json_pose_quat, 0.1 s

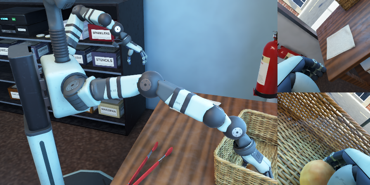R 517 -684 47, 10 17 -98, 49 -87 -10, 49, tips 13 6 104, 18 69 106, 3 67 105, -11 63 103. L 435 66 206, 1 0 -100, -87 50 -1, 62, tips 12 -2 104, 18 -77 106, 4 -76 105, -10 -77 102. Camera -61 -1083 673, 36 81 -46, 91 -42 -4
{"right": {"position": [0.517, -0.684, 0.047], "rotation": [0.070, -0.963, -0.250, -0.070], "gripper": 0.049, "thumb": [0.013, 0.006, 0.104], "index": [0.018, 0.069, 0.106], "middle": [0.003, 0.067, 0.105], "ring": [-0.011, 0.063, 0.103]}, "left": {"position": [0.435, 0.066, 0.206], "rotation": [0.001, -0.501, 0.866, -0.003], "gripper": 0.062, "thumb": [0.012, -0.002, 0.104], "index": [0.018, -0.077, 0.106], "middle": [0.004, -0.076, 0.105], "ring": [-0.010, -0.077, 0.102]}}

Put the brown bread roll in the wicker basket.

{"right": {"position": [0.517, -0.685, 0.029], "rotation": [0.070, -0.963, -0.250, -0.071], "gripper": 0.034, "thumb": [0.013, 0.014, 0.104], "index": [0.018, 0.065, 0.106], "middle": [0.003, 0.065, 0.105], "ring": [-0.010, 0.061, 0.102]}, "left": {"thumb": [0.013, -0.002, 0.105], "middle": [0.004, -0.077, 0.105]}}
